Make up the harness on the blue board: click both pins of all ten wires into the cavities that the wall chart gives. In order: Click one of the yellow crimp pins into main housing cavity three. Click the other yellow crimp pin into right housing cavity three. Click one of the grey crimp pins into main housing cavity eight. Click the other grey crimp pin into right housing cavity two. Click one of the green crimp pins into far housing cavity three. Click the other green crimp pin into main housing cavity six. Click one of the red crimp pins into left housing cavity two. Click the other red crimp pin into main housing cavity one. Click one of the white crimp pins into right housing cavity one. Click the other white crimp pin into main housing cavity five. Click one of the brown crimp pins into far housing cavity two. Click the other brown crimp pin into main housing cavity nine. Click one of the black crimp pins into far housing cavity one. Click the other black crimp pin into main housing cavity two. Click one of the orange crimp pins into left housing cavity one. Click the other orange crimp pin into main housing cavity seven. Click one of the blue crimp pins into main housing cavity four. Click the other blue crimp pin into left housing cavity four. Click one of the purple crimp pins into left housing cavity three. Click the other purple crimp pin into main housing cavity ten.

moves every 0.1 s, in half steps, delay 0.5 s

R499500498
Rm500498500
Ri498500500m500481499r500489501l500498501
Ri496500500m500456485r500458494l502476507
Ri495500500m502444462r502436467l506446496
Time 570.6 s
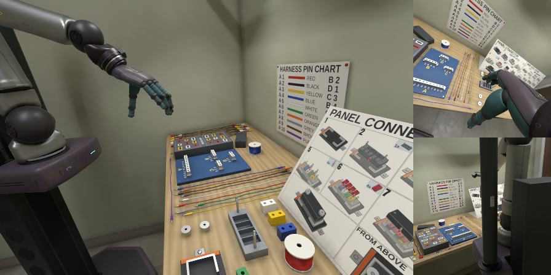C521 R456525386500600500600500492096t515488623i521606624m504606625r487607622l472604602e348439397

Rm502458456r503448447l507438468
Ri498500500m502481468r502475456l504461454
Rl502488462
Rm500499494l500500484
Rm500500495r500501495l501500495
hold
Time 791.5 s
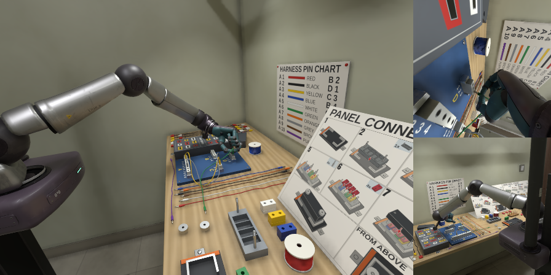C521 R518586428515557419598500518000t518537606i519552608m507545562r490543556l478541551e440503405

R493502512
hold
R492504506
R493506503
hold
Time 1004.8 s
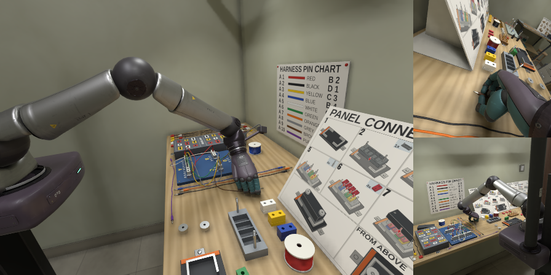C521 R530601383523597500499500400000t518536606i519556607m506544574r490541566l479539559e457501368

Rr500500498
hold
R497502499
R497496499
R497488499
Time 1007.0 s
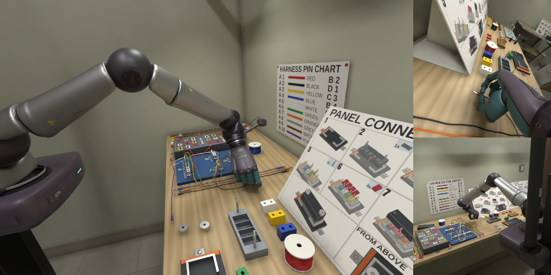C521 R529594382522598499500499400000t518537606i521553608m506544564r490542558l478541552e455496367

R475432508470464516500t501514492i501487491
R464438513468464517500t502515491
R453448518469464519500t502514492
R443462525469466519500t502512493i502489493e472466516
R436476528470466521500t502510494i502490494e475472516
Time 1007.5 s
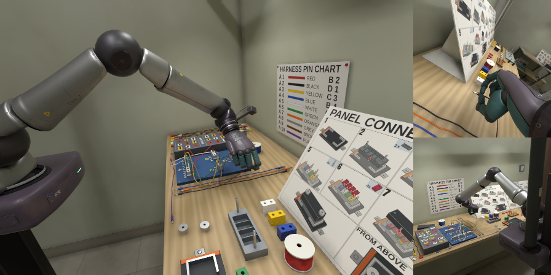C521 R527579383517598486525482405000t518537606i521553608m506545563r490543556l478542551e450486369

R431486528470466521500t501509495i501492495e475476518
R428492530468466522500e475480523
R426494531469468524500
R427494532470468525500
R426494531470468525500
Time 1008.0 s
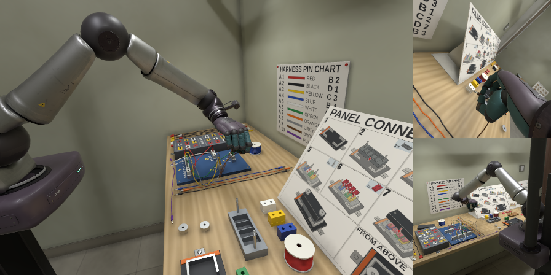C521 R519567386511594469552467421000t518537606i519553608m506545563r490543556l478542551e443476372

R424494532472468524500
R424494532473468526500
R424494532473468526500
R423494534473468528500e482488518
R422496532473468528500
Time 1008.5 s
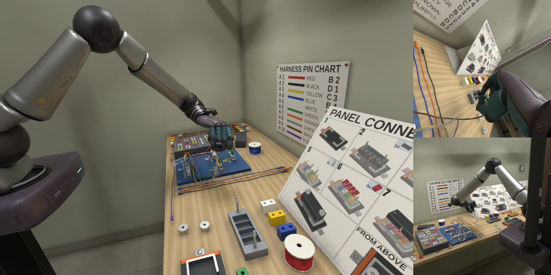C521 R504565391506587450574463444000t518537606i519553608m506545563r490543556l478542551e438472377

R422496532473468528500
R422498532473466528500
R422508532475466527500
R428522530475466527500
R440542524477466526500
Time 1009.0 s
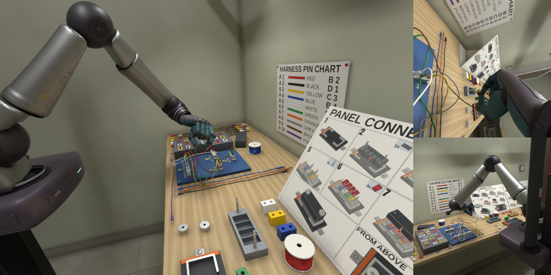C521 R489564398505576435591469471000t518537606i519553608m506545563r490543556l478542551e433468381

R454560520479466526500e514532529
R468576513483472521500e524544531
R479580508489480514500e526552532
R488570503
R491552500
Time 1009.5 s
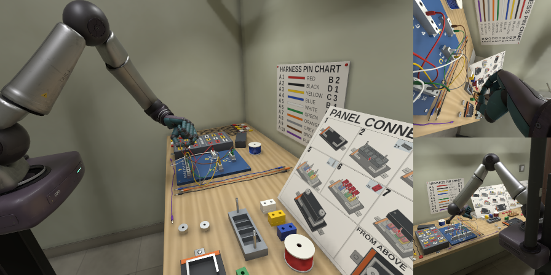C521 R473564405508564423599485498000t518537606i519553608m506545563r490543556l478542551e429466386

R495528498501498502500
hold
R499502498
hold
hold
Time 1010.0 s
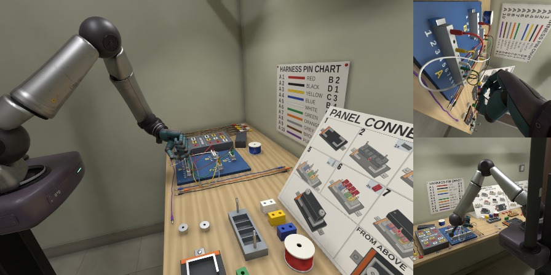C521 R467578408515556418598499518000t518537606i519553608m506545563r490543556l478542551e432474392

hold
R504506509
R513512518
R520512519
R527508514
R530502508
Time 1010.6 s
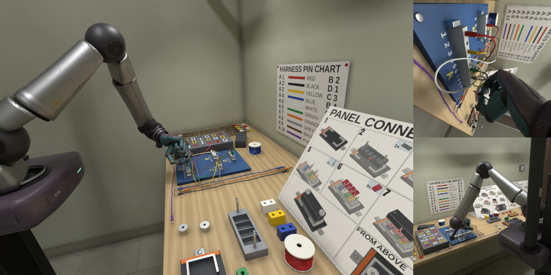C521 R466582408515556419598500518000t518537606i519553608m506545563r490543556l478542551e433477393

R529500502
R518500491
R505502482
R497506484
R496510491
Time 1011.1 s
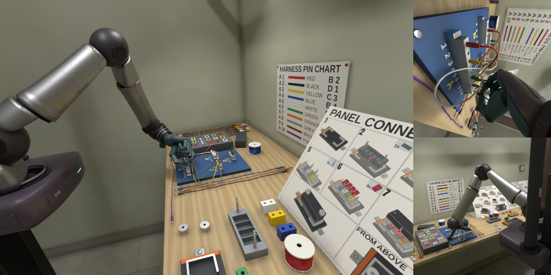C521 R469584411515556419598500518000t518537606i519553608m506545563r490543556l478542551e434479395

R495510498
R493506503
R492504506t501510495i502490495
R491506509500500500500t501511494i502489493e504510505
Rt502513493i503487492
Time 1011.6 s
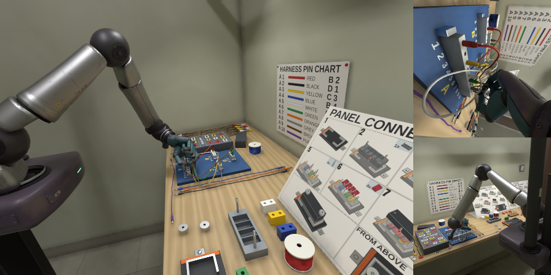C521 R473585409515556419598500518000t518537606i519553608m506545563r490543556l478542551e435480394

Rt503515491i503485490
Rt503517490i503484489
Rt504519488i504482487
hold
hold
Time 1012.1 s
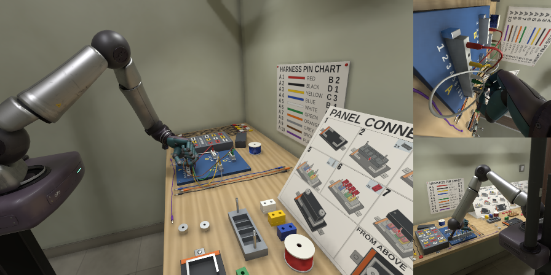C521 R472586410515556419598500518000t517537606i519553608m506545563r490543556l478542551e435481395

R496498506
R495498513
R494498516
R492500515
hold
R491504509
R491504504
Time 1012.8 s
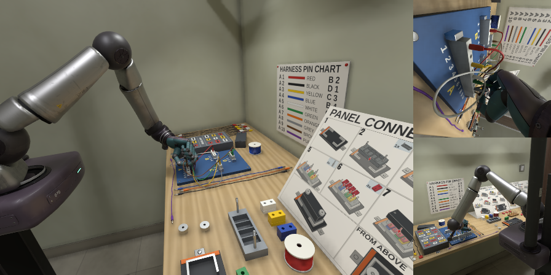C521 R472586411515556419598500518000t516538606i519553609m506545563r490543556l478542551e436482396

R489506501t504519488i504480485
R492504497
R494506496
R496506497
R496506502
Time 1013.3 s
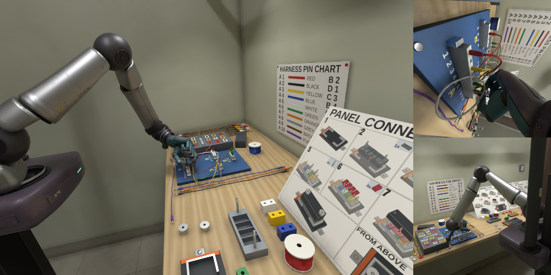C521 R471586413515556418598500518000t516538606i519554610m506545563r490543556l478542551e435482397

hold
R493504503
R491504500
hold
R492504497
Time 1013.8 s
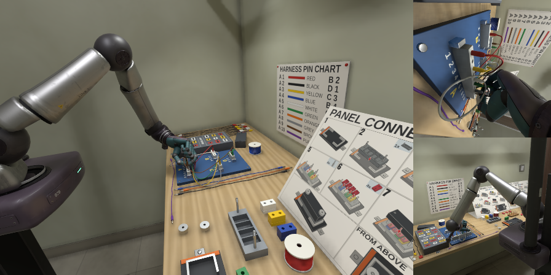C521 R471587413515556418598499518000t515539606i519555610m506545563r490543556l478542551e435483397

R495504498
hold
hold
R494500496
hold
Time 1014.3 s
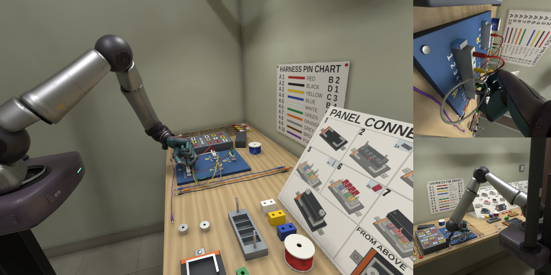C521 R471587413515556418598499518000t515540606i519555611m506545563r490543556l478542551e435483398

R495498494
R495500494
hold
R494502496
R495504498
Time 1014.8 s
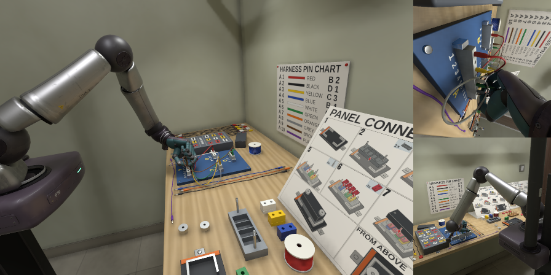C521 R471588413515556419598500518000t516539606i519555611m506545563r490543556l478542551e435483398

R496504500
R497504499
R496504497
R496504495
hold
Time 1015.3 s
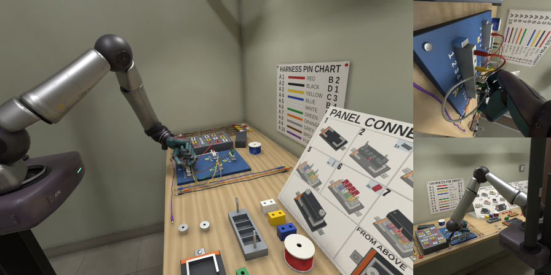C521 R471587413515556419598500518000t516539606i519555610m506545563r490543556l478542551e435483397

R494504496
R494504496
hold
R494506496
hold
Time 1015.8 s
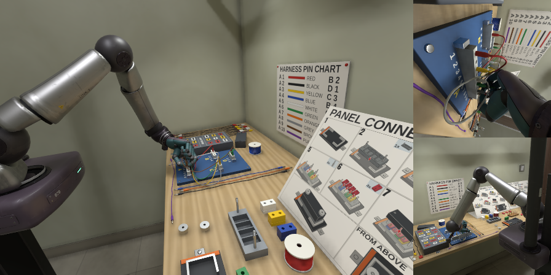C521 R471588413515556419598500518000t516539607i519554610m506545563r490543556l478542551e435483398

hold
hold
hold
R496502495
R497500495
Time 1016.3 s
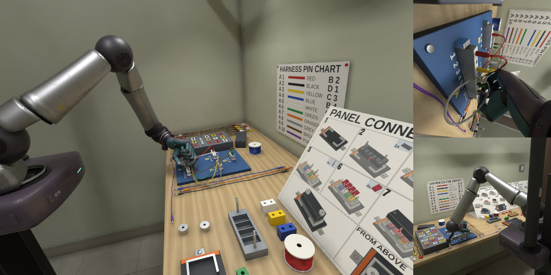C521 R471588413515556419598499518000t516539607i519554609m506545563r490543556l478542551e435484398

R497500493
R498500492
R497502493
hold
R494502496
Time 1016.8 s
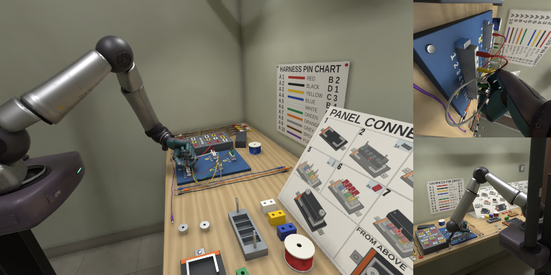C521 R471588413515556419598499518000t515539607i519554609m506545563r490543556l478542551e436484398

R495502498
hold
R497502499
hold
R495504498
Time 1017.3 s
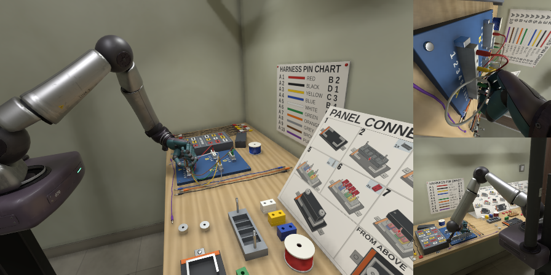C521 R471588412515556419598500518000t515539607i519554609m506545563r490543556l478542551e436483398

hold
R495502498
hold
hold
hold
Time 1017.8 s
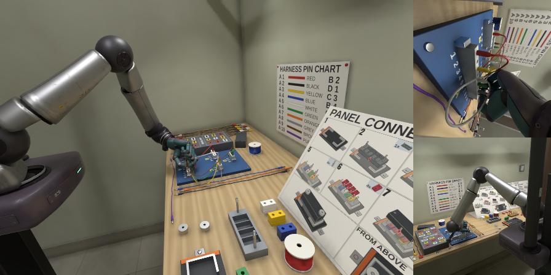C521 R471589412515556419598500518000t515539607i519553609m506545563r490543556l478542551e436484398

R493502499
R492502502
hold
R490502502
hold
R490502502
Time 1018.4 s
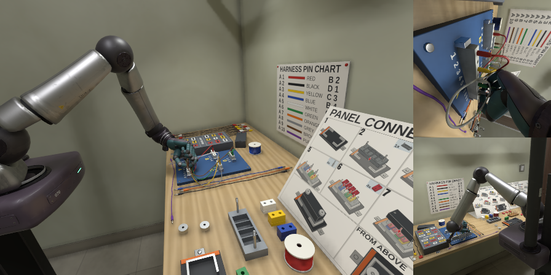C521 R471589412515556419598500518000t515540607i519553609m506545563r490543556l478542551e436484398

hold
R496504502
hold
R497504499
hold
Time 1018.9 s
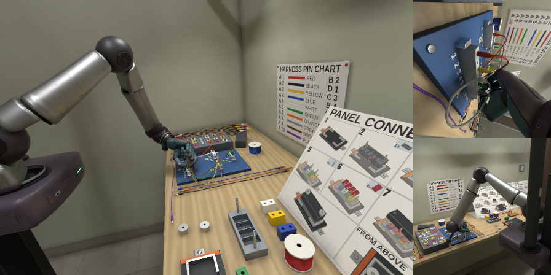C521 R471589413515556419598500518000t515540606i519553609m506545563r490543556l478542551e435484398

R496504497
hold
hold
R496500497
R498496496
